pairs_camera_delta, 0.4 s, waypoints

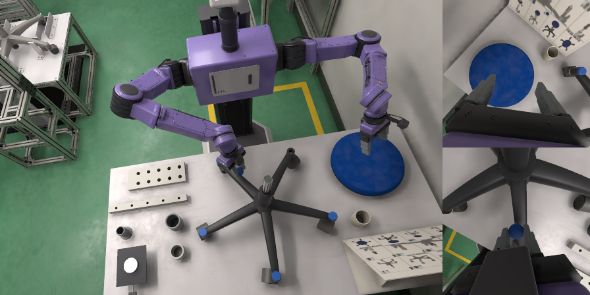R 70 89 1103, 30 60 74, -67 69 -28, 31. L 571 -13 1025, 34 69 64, -79 58 -21, 84. Base. Camera 1211, -9 -45 -89

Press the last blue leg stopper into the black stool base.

R: position x=+173 y=-64 z=+38 rotation rx=+0.5 ry=+4.3 rz=+6.9 grip=-31 | L: position x=+0 y=+0 z=+0 rotation rx=+0.0 ry=+0.0 rz=+0.1 | base forward=+0 left=+0 turn_left=+0.0
